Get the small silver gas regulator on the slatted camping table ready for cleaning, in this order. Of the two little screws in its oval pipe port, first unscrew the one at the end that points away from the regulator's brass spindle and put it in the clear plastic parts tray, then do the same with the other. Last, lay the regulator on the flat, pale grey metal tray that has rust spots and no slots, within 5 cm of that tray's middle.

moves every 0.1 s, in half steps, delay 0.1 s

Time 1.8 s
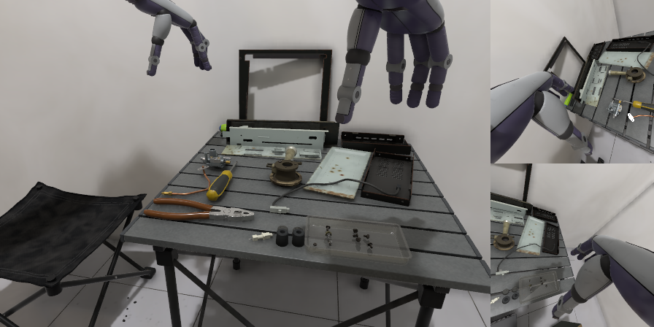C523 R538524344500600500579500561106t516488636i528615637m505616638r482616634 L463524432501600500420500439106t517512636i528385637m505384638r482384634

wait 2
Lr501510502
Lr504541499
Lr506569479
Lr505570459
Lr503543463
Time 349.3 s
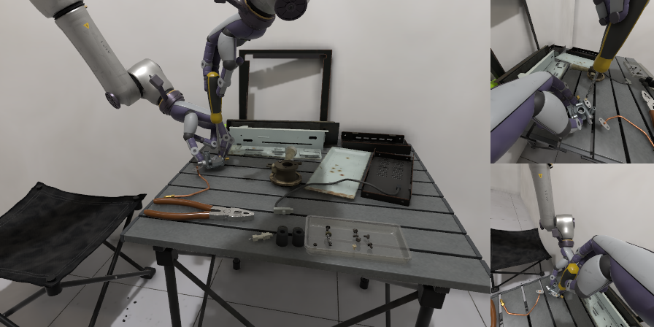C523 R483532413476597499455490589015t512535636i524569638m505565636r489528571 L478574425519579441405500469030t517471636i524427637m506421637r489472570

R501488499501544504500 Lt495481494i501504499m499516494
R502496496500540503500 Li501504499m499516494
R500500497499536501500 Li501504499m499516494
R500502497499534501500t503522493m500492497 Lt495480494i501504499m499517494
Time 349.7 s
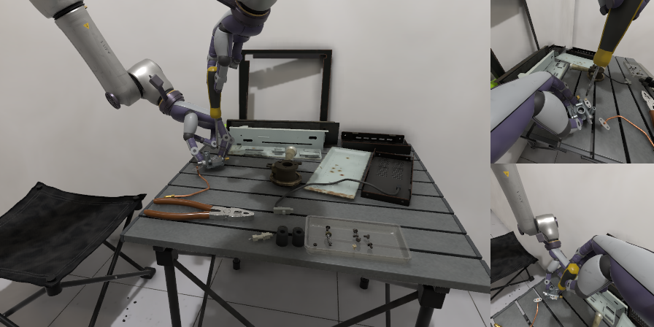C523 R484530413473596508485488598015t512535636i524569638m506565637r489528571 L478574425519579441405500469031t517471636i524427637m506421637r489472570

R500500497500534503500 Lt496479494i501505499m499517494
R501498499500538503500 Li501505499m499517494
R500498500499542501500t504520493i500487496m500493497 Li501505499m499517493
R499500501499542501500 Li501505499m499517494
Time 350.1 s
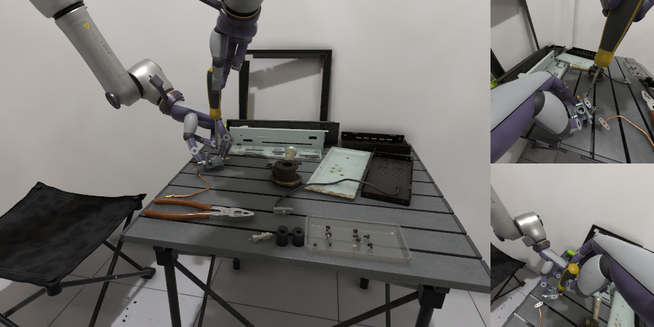C523 R484530413473595515513488598015t512535636i524569638m506565637r489528571 L478574425519579441405500469031t517471636i524427637m506421637r489472570

R499500499501540501500t503519494i500488496m500494497 Li501505499m499517494
R500500500500544503500t503518494i500488496 Li501505499m499517494
R497498500500552503500i500488496 Li501505499m499517494
R496498501500554503500i500488496 Li501505499m499517494
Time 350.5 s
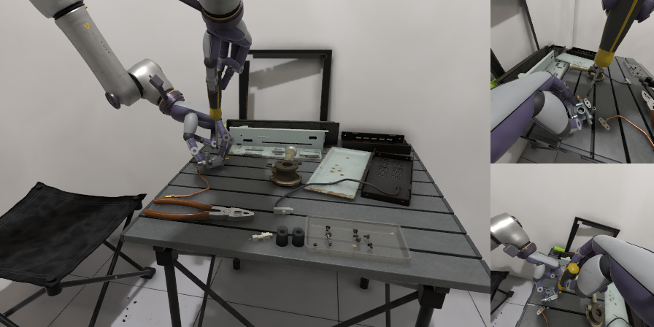C523 R484530413477594524545488589016t513535636i524569638m506565637r489528571 L478574425519579441405500469030t517471636i524427637m506422637r489472570

R500500503498554504500 Li501505499m499517494
R498500504498562504500t503519494i500487496 Li501505499m499517494
R499500499500570506500 Li501505499m499517494
R497498497500572506500 Li501505499m499517494
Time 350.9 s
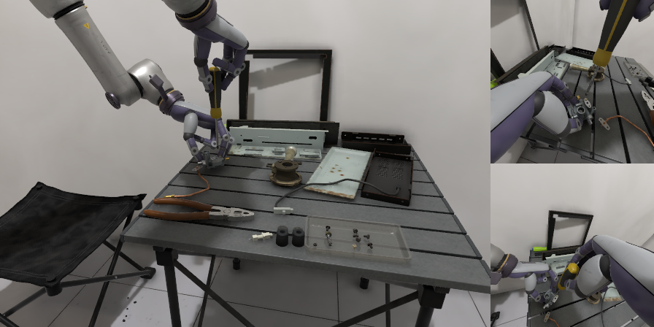C523 R484530413486594532579491560016t513535636i524569638m506565637r489528571 L478574425519579441405500469031t517471636i524427637m506421637r489472570

R499500501498578507500 Li501505499m499517494
R494500503498584507500 Li501504499m499517494
R499500501498590510500 Li501505499m499517494
R499498501499598511500 Li501504499m499517494
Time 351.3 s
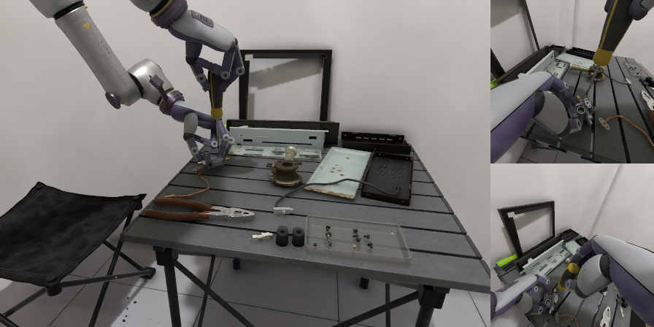C523 R484530412502594535600496505016t513535636i524569638m506565637r489528571 L478574425519579441405500469031t517471636i524427637m506421637r489472570

R494500503499602511500 Li501505499m499517494
R493500504499602511500 Li501504499m499517494
R496500504498596513500 Li501504499m499517494
R499500501499576511500 Li501504499m499517494
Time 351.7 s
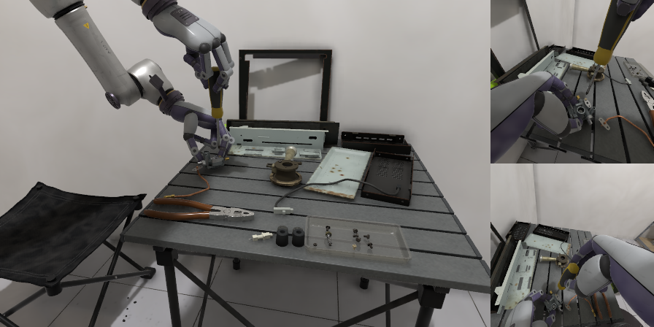C523 R483530412518595527575504434015t513535636i524569638m506565636r489528571 L478574425519579441405500469031t517471636i524427637m506421637r489472570

R499504499501550507500 Li501504499m499517493
R500508503500524503500 Li501505499m499517493
R500510503 Li501505499m499517493
R501510501 Li501505499m499517494
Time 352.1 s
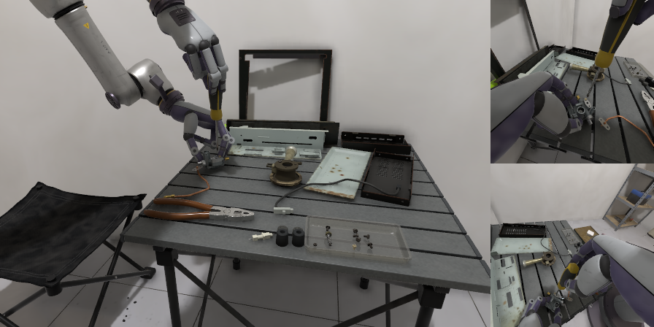C523 R483531412521596520550507414015t513535636i524569638m505565636r489528571 L478574425519579441405500469030t517471636i524427637m506422637r489472570

R503508500 Li501505499m499517494
Li501505499m499517494
Li501505499m499517494
Li501505499m499517494
Li501505499m499517493
Rt505529489i499481493m500490496 Li501505499m499517494
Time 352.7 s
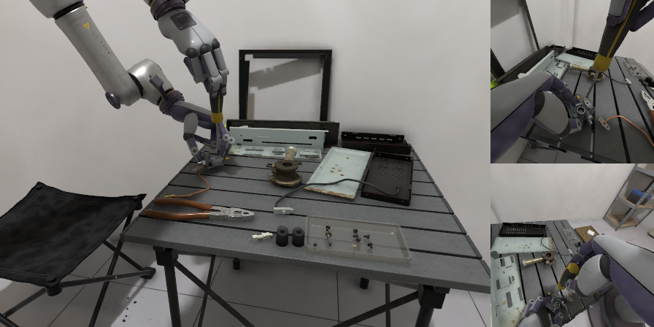C523 R483532412521596520551507414015t513535636i524569638m505565636r489528571 L478574425519579441405500469030t517471636i524427637m506422637r489472570

Rt506534485i498478491m500487494 Li501505499m499517494
Rt506535484i498477491m500486493 Li501504499m499517494
Rt505535485 Li501504499m499517494
Rt505534485m500486494 Li501504499m499517494
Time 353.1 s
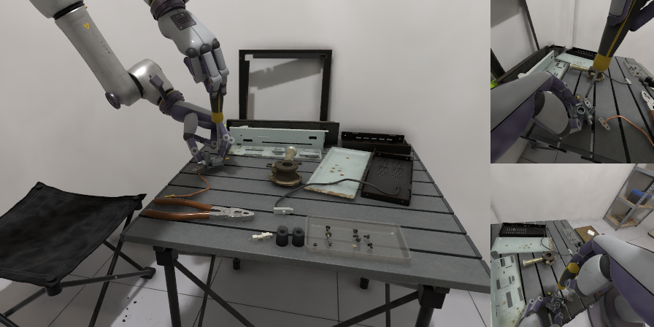C523 R483532412521596520551507414014t513536636i524569638m505565636r489528571 L478574425519579441405500469031t517471636i524427637m506422637r489472570

Rt505533486m500487494 Li501504499m499517494
Rt505531487i498479492m500488495 Lt497479494i501505499m499517493
R500502500t505529488m500490495 Li501505499m499517493
R501506501t505528489i499481493 Li501505499m499517493
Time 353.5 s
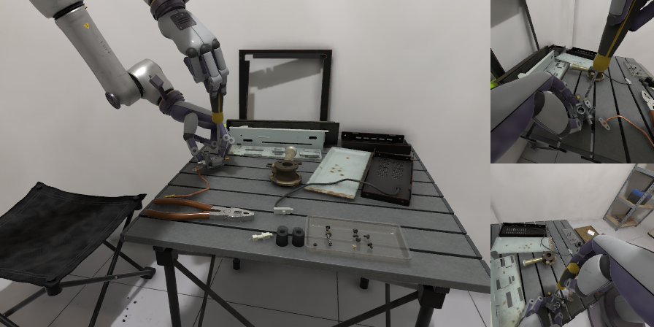C523 R483532412521596520551507414014t513536636i524569638m505565637r489528571 L478574425519579441405500469031t517471636i524427637m506422637r489472570

R503510500t504527490m500491496 Li501505499m499517494
R501510499t504526490 Li501505499m499517494
R500508500 Li501505499m499517494
Li501505499m499517494
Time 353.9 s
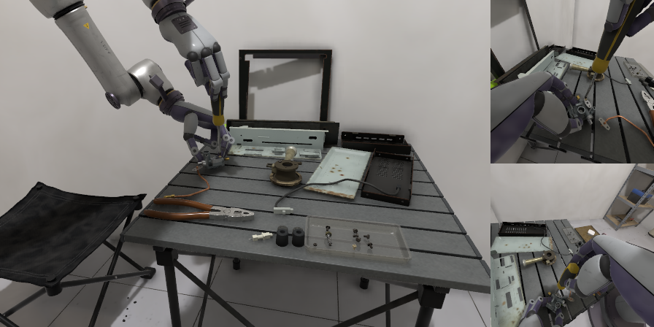C523 R483534412521596520551507414015t513536636i524569638m505565637r489528571 L478574425519579441405500469030t517471636i524427637m506422637r489472570

Li501505499m499517494
Lt496479494i501505499m499517494
Li501505499m499517494
R500500500 Lt496480494i501504499m499517494
R500494500 Li501504499m499517494
R500490500 Li501504499m499517494
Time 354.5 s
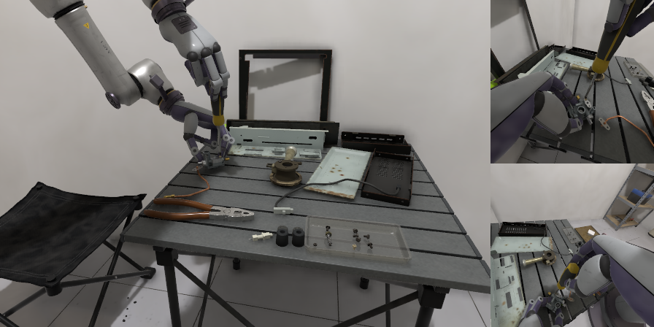C523 R483534412521596520551507414015t513536636i524569638m505565637r489528571 L478574425519579442405500469030t517471636i524427637m505421637r489472570

R499494499 Li501504499m499516494
Li501504499m499517494
R500502500 Li501504499m499517494
R500502500 Li501505499m499517494
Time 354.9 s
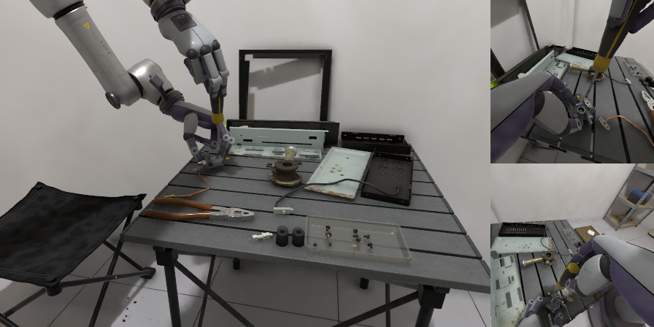C523 R483533412521596520551507414015t513536636i524569638m506565637r489528571 L478574425519579441405500469030t517471636i524427637m506421637r489472570

Li501505499m499517494
Lt496479494i501505499m499517494
Li501505499m499517494
Li501505499m499517494
R501500499 Li501504499m499517494
R501502499 Lt496480494i501504499m499517494
R501506499 Li501504499m499517494
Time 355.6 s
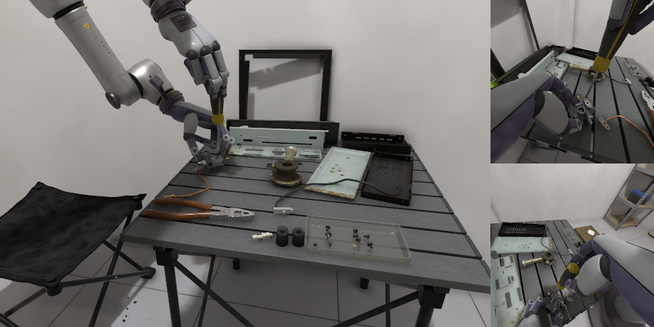C523 R483533412521596520551507414015t513536636i524569638m505565637r489528571 L478574425519579441405500469030t517471636i524427637m505421637r489472570

R500510500 Li501504499m499517494
R500508500 Lt496479494i501505499m499517494
Li501505499m499517494
Li501505499m499517493
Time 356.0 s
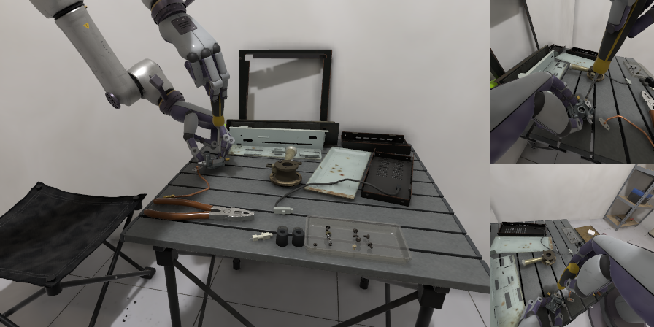C523 R483534411522595520551507414015t513536636i524569638m505565637r489528571 L478574425519579441405500469030t517471636i524427637m506421637r489472570

Li501505499m499517493
Li501505499m499517493
R500506500500492500500 Li501505499m499517494
R501506501499474499500 Lt495480494i501505499m499517494
R504506502499450496500 Li501505499m499517494
R504506499499428493500 Li501505499m499517494
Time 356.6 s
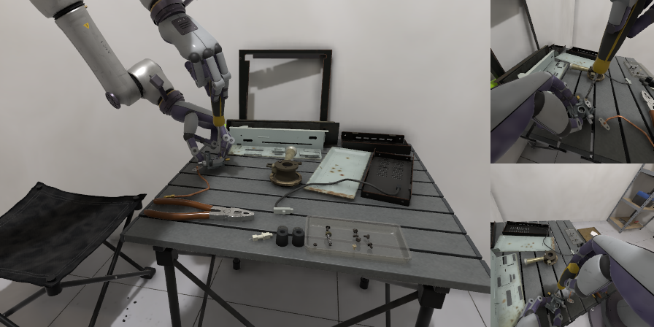C523 R484534412520595522558506419015t514536636i524569638m505564637r489528571 L478574425519579441405500469030t518471636i524427637m506421637r489472570

R503504500498414491500t504527490i499480493 Li501505499m499517494
R501504501498406491500 Li501504499m499517494
R500506500499404490500 Lt495481495i501504499m499516494
R499506501498402489500 Li501504499m499516494
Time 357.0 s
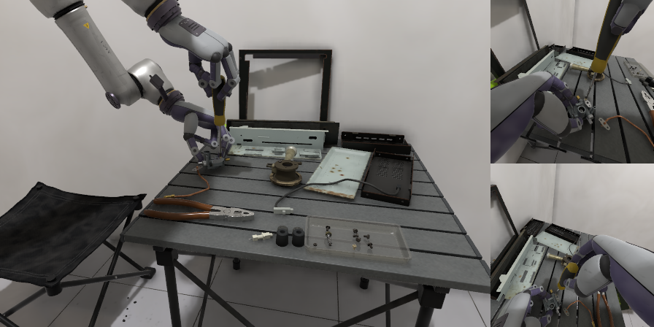C523 R485534412510595531594501467014t515536636i524570638m505564636r489528571 L478574425519579441405500469030t518471636i524427637m505421637r489472570

R498504504496402490500 Li501504499m499516494
R498504504496404490500t502527490m500493497 Lt494481495i501504499m499516494
R501506501498406491500 Lt494482495i501504499m499516494
R500506503498412491500 Li501504499m499516494
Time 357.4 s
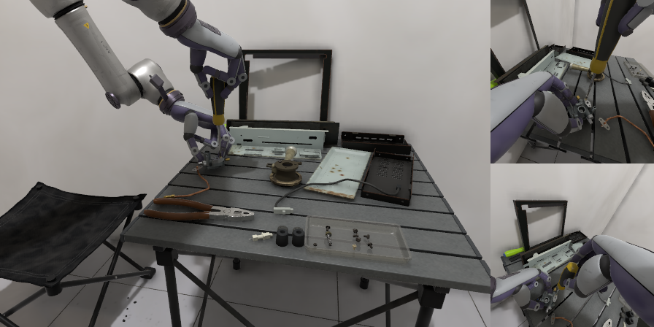C523 R485534413495595531592493538014t515536636i524570638m506564636r489528571 L478574425519579441405500469030t518471636i524427637m505421637r489472570

R497506503498418491500 Li501504499m499516494
R499506501499424493500t501526490 Li501504499m499515494
R499506499500430494500 Lt494483495i501504499m499515494
R499506499500436494500 Li501504499
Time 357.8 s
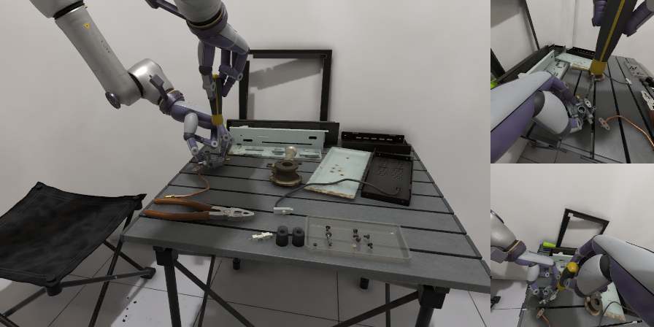C523 R484534414484596522552489585014t515536636i524570638m505564636r489528571 L478574425519579441405500469030t518471636i524427637m505421637r489472570

R497506500500442494500 Li501504499m499515495
R496506498500448494500 Lt494482495i501504499m499515495
R497506500499452496500 Li501504499m499516494
R496506501499456496500 Li501504499m499516494
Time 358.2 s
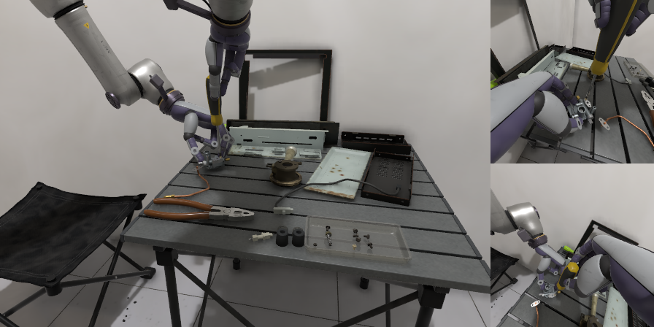C523 R484534414481597514510488599014t515536636i524570638m506564636r489528571 L478574425519579441405500469030t518471636i524427637m506421637r489472570

R497506500500460497500 Li501504499m499516494
R499506499501462499500 Li501504499m499516494
R497506500500464497500 Li501504499m499516494
R496506501500466497500 Li501504499m499516494
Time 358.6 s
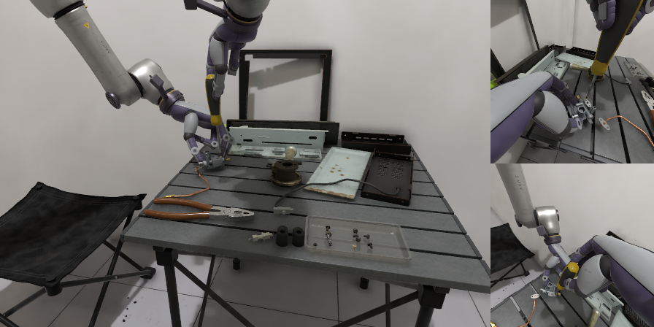C523 R483534414481598507479489597014t515536636i524570638m506564636r489528571 L478574425519579441405500469030t518471636i524427637m506421637r489472570

R501506499500468500500 Li501504499m499516494
R502508496500476500500t500526490 Li501504499m499516494
R499508496500486500500 Li501504499m499516494
R499508499499494501500 Li501504499m499516494
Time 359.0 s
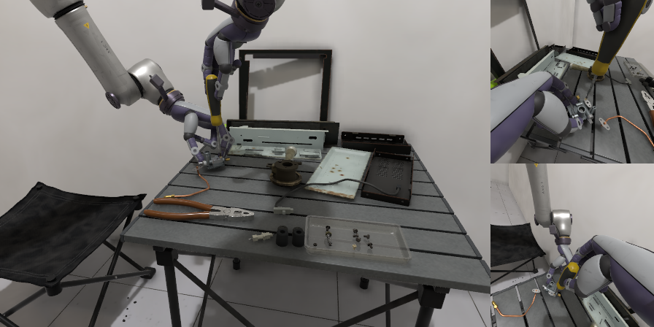C523 R483534414482598502457490590014t515536636i524570638m505564637r489528571 L478574425519579441405500469030t518471636i524427637m505421637r489472570

Li501504499m499516494
R497508500500498500500 Lt493481494i501504499m499516494
Li501504499m499516494
Li501504499m499516494
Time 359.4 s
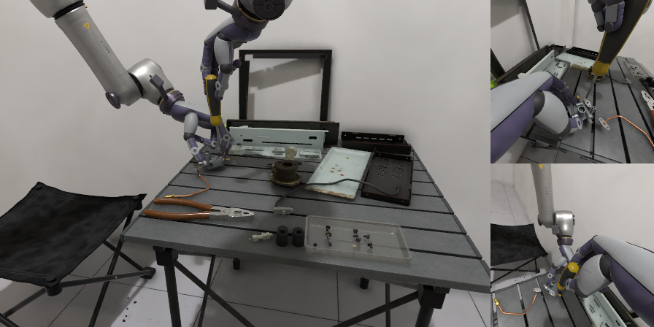C523 R483534413482598502455490589014t514536636i524570638m506564637r489528571 L478574425519579441405500469030t518471636i524426637m505421637r489472570

R499508499 Li501505499m499517494
R499500499 Li501505499m499517494
R500492500 Li501505499m499517494
R499488501501510501500t500526490m500493497 Lt494480494i501505499m499517494
R501486501501526504500 Li501504499m499517494
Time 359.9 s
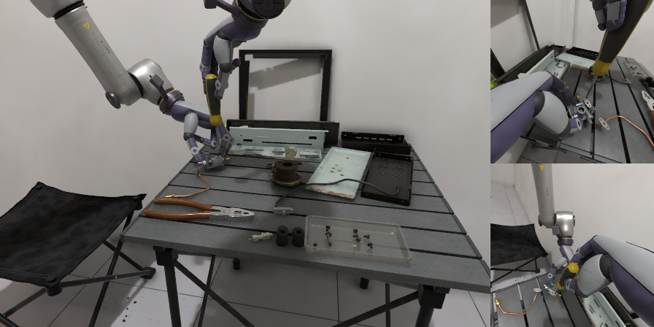C523 R483533413482598501455491589014t513536636i524569638m505564637r489528571 L478574425519579441405500469031t516471636i524427637m505421637r489472570

R501488499501534504500 Li501504499m499517494
R501492499500536503500t503525491 Li501504499m499517494
R503496497498536504500 Li501504499m499517494
R502498496500534503500 Li501505499m499517494
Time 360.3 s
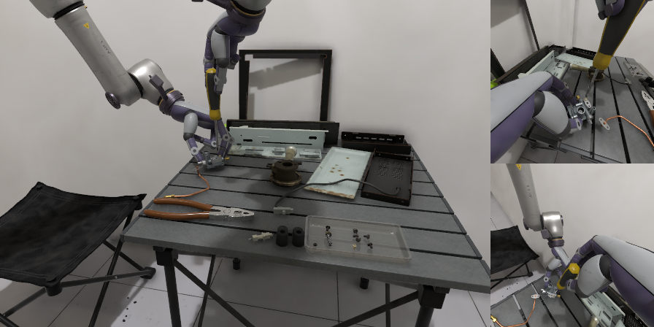C523 R483531414480598507476488596014t511536636i524569638m506565637r489528571 L478574425519579441405500469031t516471636i524427637m506421637r489472570

R500500500499532501500t505525491i499481493 Li501505499m499517494
R499500501499532501500 Lt496479494i501505499m499517494
R501500499500534503500 Li501505499m499517494
R500498500500540503500 Li501505499m499517494
